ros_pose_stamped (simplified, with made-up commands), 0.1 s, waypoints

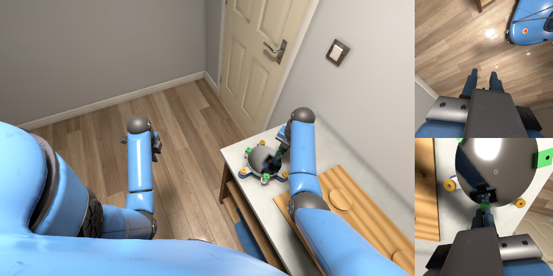R 619 -157 96, 0 0 -100, 38 93 0, 7. L 420 363 98, 4 -2 -100, -99 -10 -4, 30. Base. Camera 97 22 852, 53 17 -83, 31 -95 0
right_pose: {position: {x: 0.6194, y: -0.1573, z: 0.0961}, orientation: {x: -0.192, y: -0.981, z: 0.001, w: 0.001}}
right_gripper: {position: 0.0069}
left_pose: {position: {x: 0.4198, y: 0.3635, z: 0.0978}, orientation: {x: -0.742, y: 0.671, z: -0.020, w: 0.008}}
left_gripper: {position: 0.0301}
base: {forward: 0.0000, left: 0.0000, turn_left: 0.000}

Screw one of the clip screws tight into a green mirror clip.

right_pose: {position: {x: 0.6193, y: -0.1564, z: 0.0957}, orientation: {x: -0.593, y: -0.805, z: 0.000, w: 0.001}}
right_gripper: {position: 0.0001}
left_pose: {position: {x: 0.4201, y: 0.3641, z: 0.0977}, orientation: {x: -0.742, y: 0.671, z: -0.020, w: 0.008}}
base: {forward: 0.0005, left: 0.0000, turn_left: 0.000}
